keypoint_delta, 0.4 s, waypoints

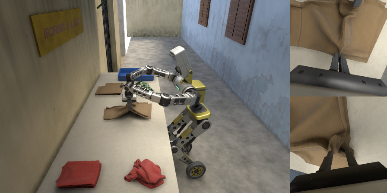R -127 841 1605, 6 98 -21, -30 22 93, 39. L -130 811 1414, -1 98 21, 100 0 5, 4. Base. Camera 923, 0 45 89, 100 1 0

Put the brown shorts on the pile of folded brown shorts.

R499490509519500505482500501 L500500500496499500505499500 B500500500
